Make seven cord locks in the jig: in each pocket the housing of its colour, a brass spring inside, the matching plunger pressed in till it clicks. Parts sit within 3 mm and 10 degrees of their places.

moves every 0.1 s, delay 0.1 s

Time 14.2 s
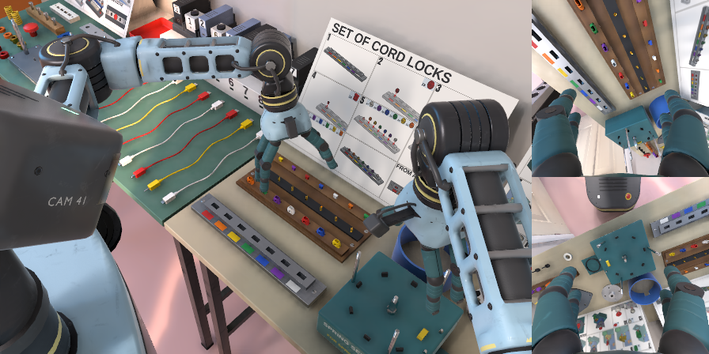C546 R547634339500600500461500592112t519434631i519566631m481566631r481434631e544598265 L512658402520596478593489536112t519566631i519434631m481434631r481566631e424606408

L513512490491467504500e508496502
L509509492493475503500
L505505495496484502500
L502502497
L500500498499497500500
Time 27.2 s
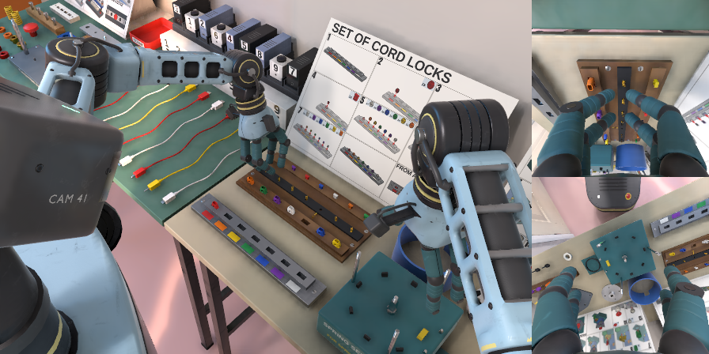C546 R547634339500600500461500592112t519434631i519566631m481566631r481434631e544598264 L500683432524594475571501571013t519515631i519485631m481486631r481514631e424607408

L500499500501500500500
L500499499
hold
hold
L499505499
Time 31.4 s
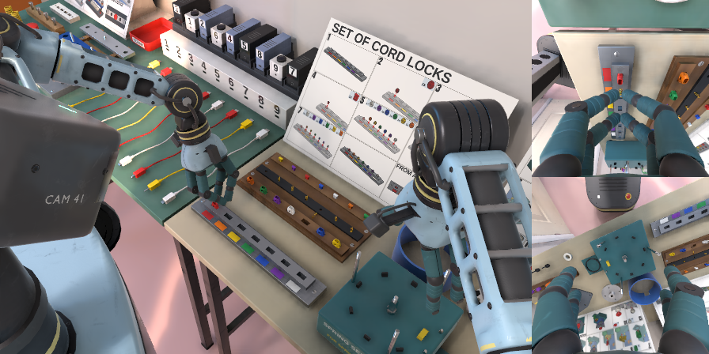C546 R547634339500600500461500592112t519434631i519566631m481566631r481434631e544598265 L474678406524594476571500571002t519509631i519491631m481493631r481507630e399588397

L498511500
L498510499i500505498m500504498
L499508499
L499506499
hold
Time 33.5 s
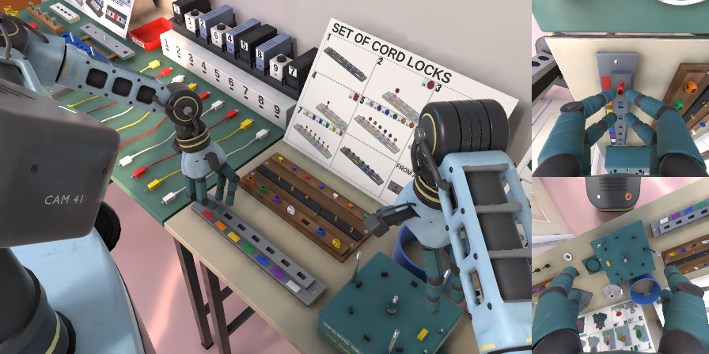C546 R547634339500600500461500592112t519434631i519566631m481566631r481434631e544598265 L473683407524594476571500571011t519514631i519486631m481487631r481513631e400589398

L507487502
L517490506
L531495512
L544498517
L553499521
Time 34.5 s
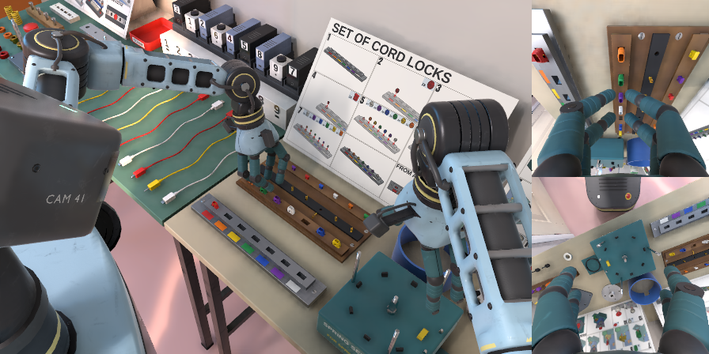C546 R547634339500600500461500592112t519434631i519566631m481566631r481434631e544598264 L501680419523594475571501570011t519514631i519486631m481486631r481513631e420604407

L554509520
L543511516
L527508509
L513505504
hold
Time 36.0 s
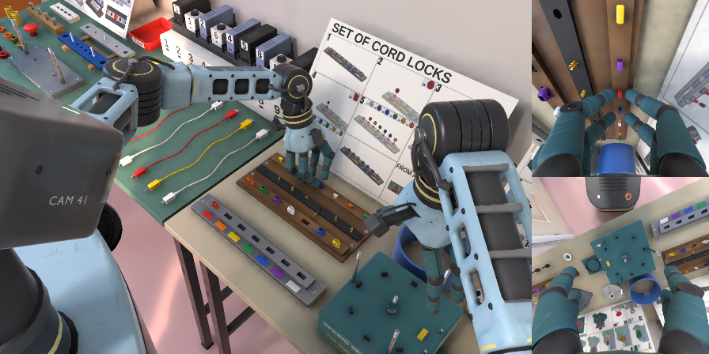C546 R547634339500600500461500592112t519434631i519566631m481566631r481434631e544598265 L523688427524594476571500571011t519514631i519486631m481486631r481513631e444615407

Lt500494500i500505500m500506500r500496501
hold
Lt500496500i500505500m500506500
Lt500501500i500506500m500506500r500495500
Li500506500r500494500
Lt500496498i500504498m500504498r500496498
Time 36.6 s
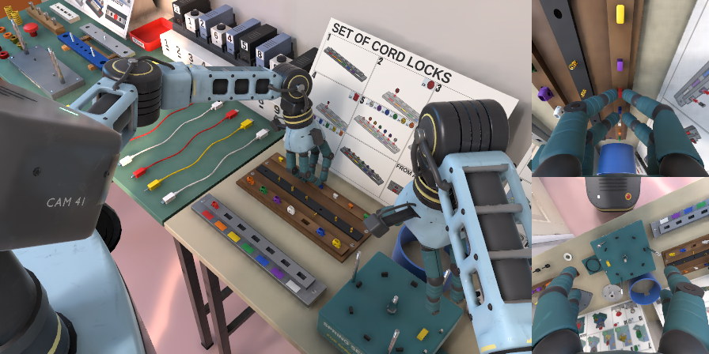C546 R547634339500600500461500592112t519434631i519566631m481566631r481434631e544598265 L523688427524594476571500571004t518510632i519490632m481492632r481509631e444615407

Lt500492497i500508496m500507496r500493496
Lt500491497i500510495m500509495r500491495
hold
L499497499r500492496
L499491499
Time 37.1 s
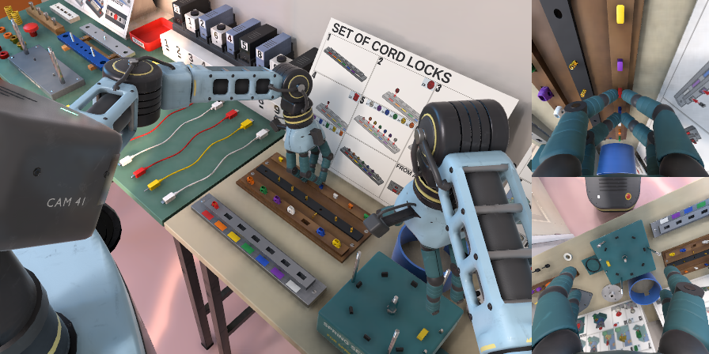C546 R547634339500600500461500592112t519434631i519566631m481566631r481434631e544598265 L523688427524594476571500571002t518509631i519490631m481495631r481507630e444615407

L498483498
L495476496i500510496m500507497r500493497
L487476493t500495498i500508497m500506497r500494498
L477478489t500497499i500505498m500503498r500497499
L466484485i500506497m500504498r500496498
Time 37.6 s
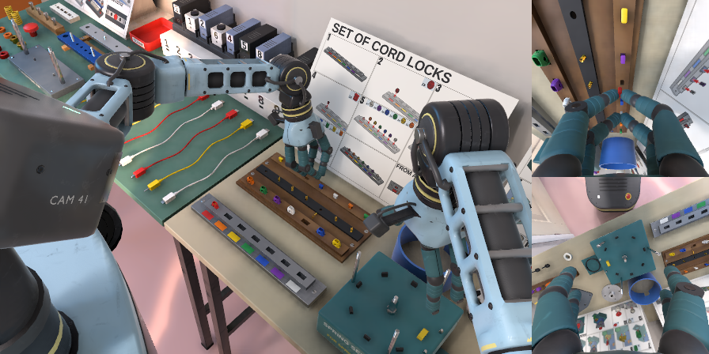C546 R547634339500600500461500592112t519434631i519566631m481566631r481434631e544598265 L522682427524594476571500571001t518508631i519491631m481495631r481507630e440613408

L455490480t500496498i500507497m500505497r500495497
L448495477t500495498i500508496m500507497r500494497
L444498475t500494498r500493497
L443498475t500494497i500510495m500508496r500492496
L442499475i500510496r500492497
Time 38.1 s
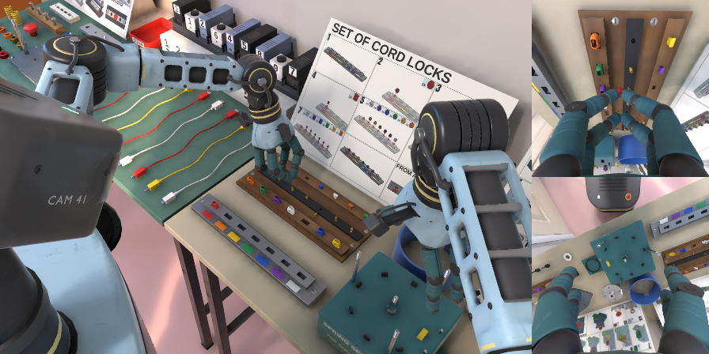C546 R547634339500600500461500592112t519434631i519566631m481566631r481434631e544598265 L502678419524594477570499571001t518508631i519491631m481495630r481507630e417602406

L442499474
L442500474
L447499476
L456500480
L469500486e480485486
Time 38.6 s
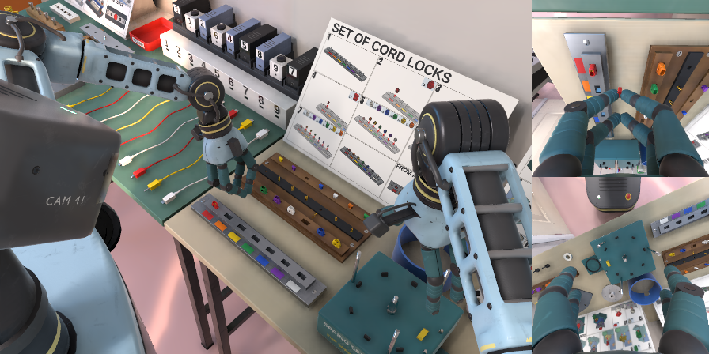C546 R547634339500600500461500592112t519434631i519566631m481566631r481434631e544598265 L482678410524594477570499571001t518507630i519491631m481495630r481507630e404591400

L482500492e488496492
Lt500495498i500508496m500506497r500494497e495500497
L497500498t500497500i500505498m500503499r500497499
Lt500498499
hold
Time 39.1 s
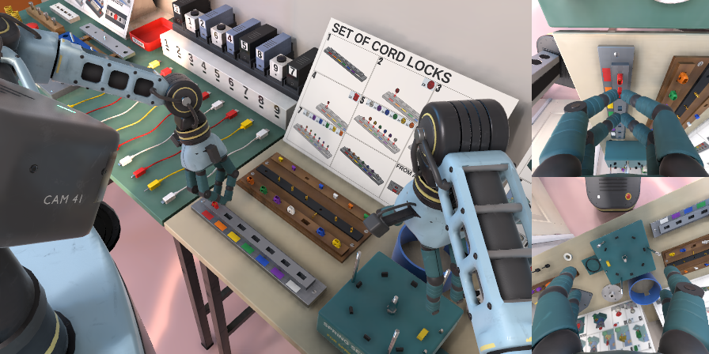C546 R547634339500600500461500592112t519434631i519566631m481566631r481434631e544598265 L474678407524594476571500571001t518508631i519490631m481494630r481507630e399588396

hold
L500503499
L500507499
L500510499
L500510499
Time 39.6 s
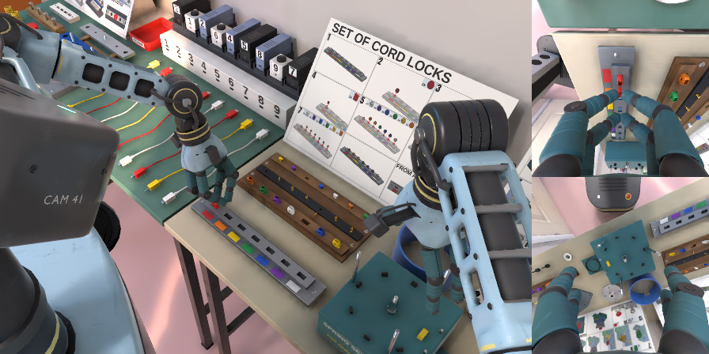C546 R547634339500600500461500592112t519434631i519566631m481566631r481434631e544598265 L474679407524594476571500571001t518508631i519490631m481494631r481507631e399588397

L500508498
L499506499
L499503499
hold
hold
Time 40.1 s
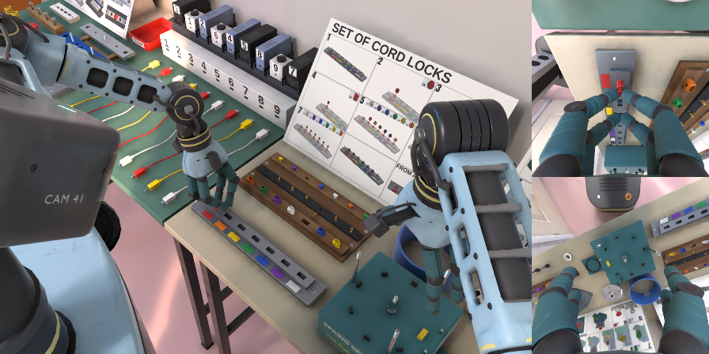C546 R547634339500600500461500592112t519434631i519566631m481566631r481434631e544598265 L474683407524594476571500571001t518508631i519490631m481494631r481507631e400589398

hold
L500501498t500493498i500510496m500509496r500492496
L500502498r500491496
Lt500498499i500503499m500503499r500497499
Lt500502500i500499500m500498500r500502500
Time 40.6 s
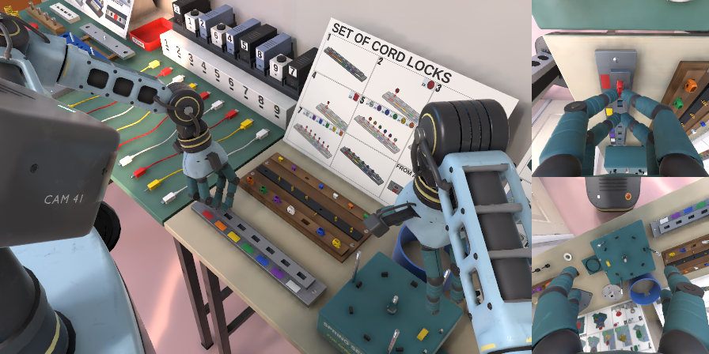C546 R547634339500600500461500592112t519434631i519566631m481566631r481434631e544598265 L474683406524594476571500571001t518507631i519491631m481495630r481507630e401589398

Lt500504500i500496500m500496500r500504500
Lt500505500i500495500m500495500r500505500
hold
Li500499500m500495500r500503500
Lr500502500
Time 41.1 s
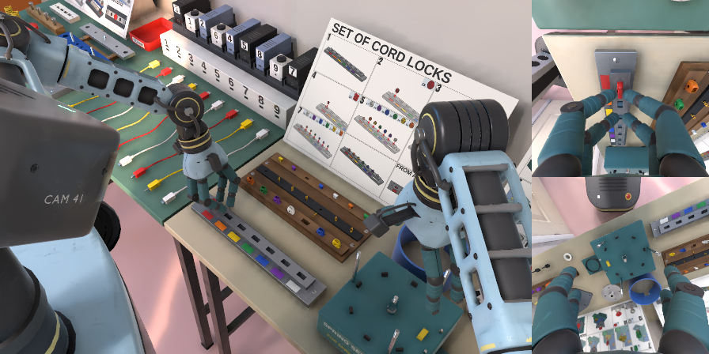C546 R547634339500600500461500592112t519434631i519566631m481566631r481434631e544598265 L474684406524594476571500571011t518513631i519486631m481490631r481512631e401589398

Lt500501500r500502500
L499494499
L499490499t500496500i500505500m500504500r500496500
hold
L499494498i500505500
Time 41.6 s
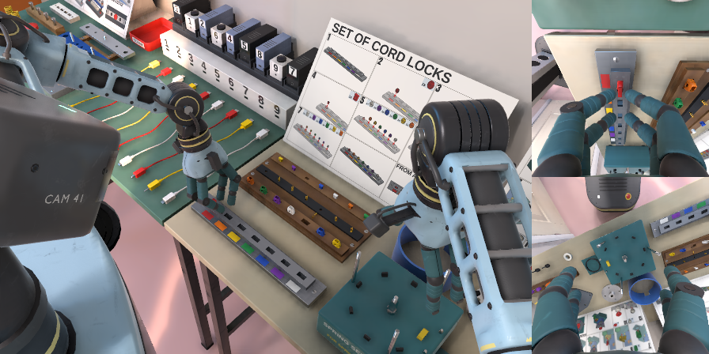C546 R547634339500600500461500592112t519434631i519566631m481566631r481434631e544598265 L474683406524594476571500571010t518513631i519487631m481487631r481513631e400589398

Lt500496500i500505500m500504500r500496500
Lt500496500i500505500m500504500r500496500
Lt500496500r500496500
Lt500498500i500501500r500498500
L500502499t500490495i500517491m500516492r500484492
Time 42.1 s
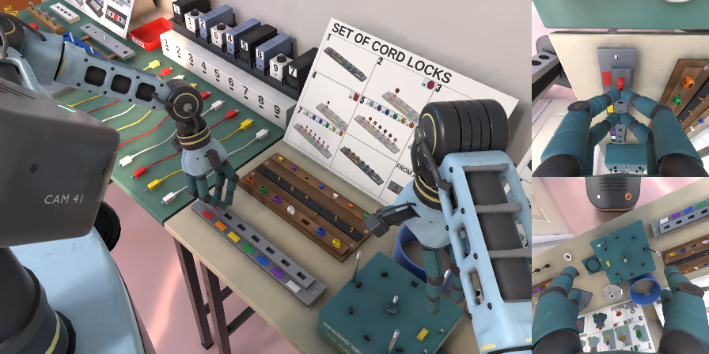C546 R547634339500600500461500592112t519434631i519566631m481566631r481434631e544598265 L474681406524594476571500571000t518507631i519494631m481493631r481507631e400588397

L500505499t500480488i500531479m500531480r500470480
L500507499t500473481i500539466m500539468r500461468
L499507499t500476484i500536471m500535472r500465472
L499506499t500480488i500531477m500529479r500470479
Lt500478486i500535473m500532475r500467475
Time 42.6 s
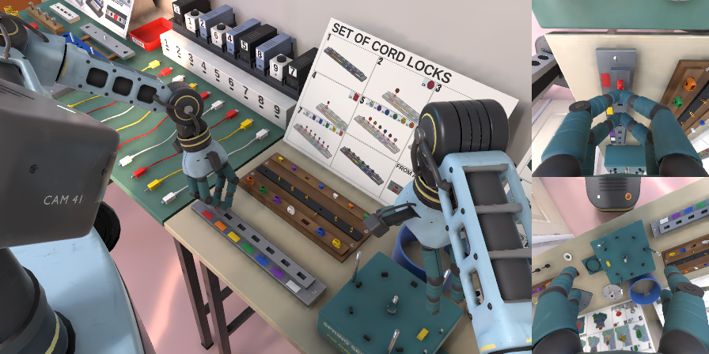C546 R547634339500600500461500592112t519434631i519566631m481566631r481434631e544598265 L474683406524594476571500571000t518504630i519495631m481496630r481505630e400589398

hold
L499504499t501482490i500531479m500528481r500472481
Lt501485492i500526484m500523485r500477485
Lt501489495i500520489m500517490r500482490
Lt500493497i500514493m500512494r500488494
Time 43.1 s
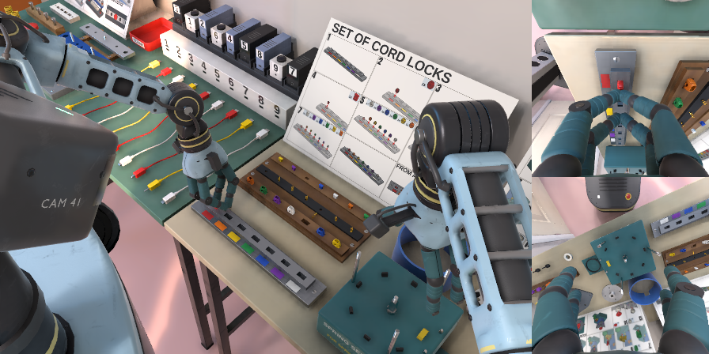C546 R547634339500600500461500592112t519434631i519566631m481566631r481434631e544598265 L474683406524594476571500571000t518504630i519495631m481495630r481505630e401589398

Lt500496499i500509496m500506497r500493497
Lt500496499
L499499498t500498499i500507497m500505498r500495498
L499493498t501503500i500500498m500499499r500501499
L504489503t501509500i500493499m500492500r500508500
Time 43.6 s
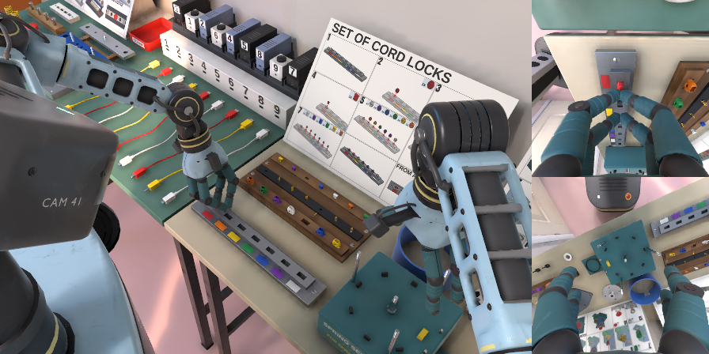C546 R547634339500600500461500592112t519434631i519566631m481566631r481434631e544598265 L474683406524594476571500571000t518505630i519494631m481494631r481506631e400589398

L511488509t500509501i500491500m500491500r500509500
L519490518i500491501m500492501
L526495525
L531499530
L534503533t500501500
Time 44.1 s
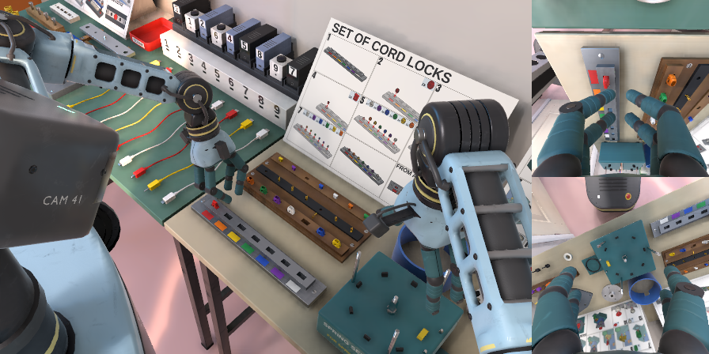C546 R547634339500600500461500592112t519434631i519566631m481566631r481434631e544598265 L479680411524594476571500571014t518515631i519485631m481485631r481515631e403591400

L532506530
L527508525
L518508517
hold
hold
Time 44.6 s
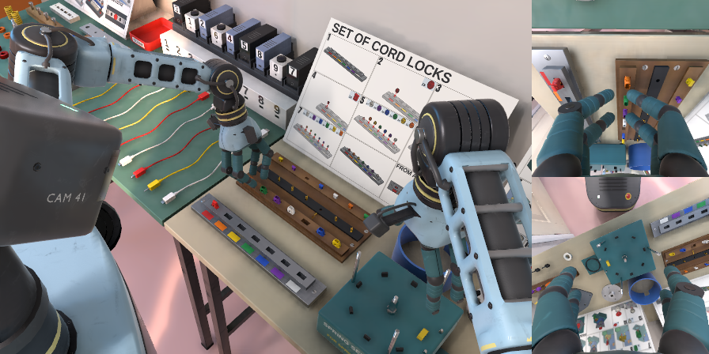C546 R547634339500600500461500592112t519434631i519566631m481566631r481434631e544598264 L491682423524594475571501571015t518516631i519484631m481484631r481515631e414600405

L501500500
hold
hold
L499504499
L499509499
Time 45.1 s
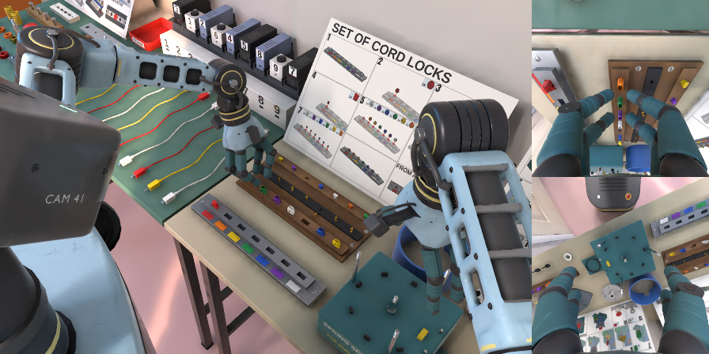C546 R547634339500600500461500592112t519434631i519566631m481566631r481434631e544598264 L492683424524594476571500571015t518516631i519484631m481484631r481515631e415601406

L499511499
L500510499
L500506499
hold
hold
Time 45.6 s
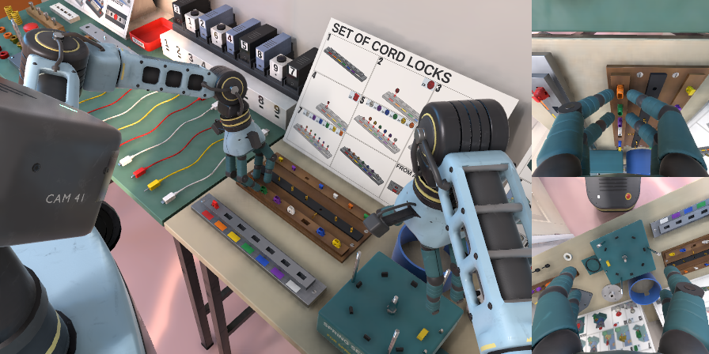C546 R547634339500600500461500592112t519434631i519566631m481566631r481434631e544598264 L492687425524594476571500571015t518516631i519484631m481484631r481515631e417602406

Lt500495500i500505500m500505500r500496500
hold
Lt500495500i500505500m500505500r500496500
Lt500495500i500505500m500506500r500496500
L499498499t500495500i500506500m500505500r500496500
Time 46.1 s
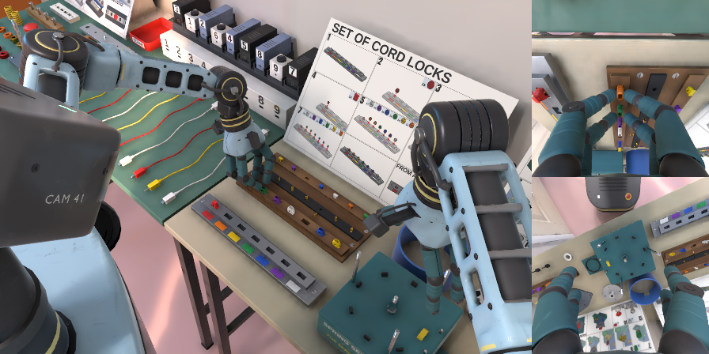C546 R547634339500600500461500592112t519434631i519566631m481566631r481434631e544598264 L492687425524594476571500571007t518511631i519488631m481489631r481512631e417602406

L499493499t500500499i500501500m500505500r500496501
L499486498t500500499m500504500r500496500
L499480496r500495500
L497477492t500495499i500508497m500504498r500496498
L493481485t500491497i500513495m500509495r500492496
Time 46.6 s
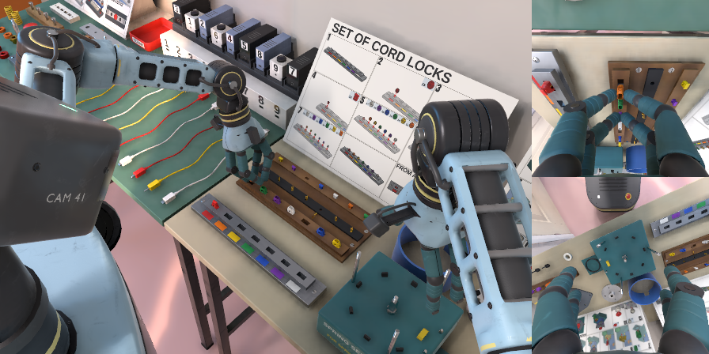C546 R547634339500600500461500592112t519434631i519566631m481566631r481434631e544598265 L492683424524594476571500571007t518511631i519488632m481494632r481507632e415601406

L490486476i500514495m500510495r500492495
L485492467i500513495
L482496460
L480498455
L480498454e478486488
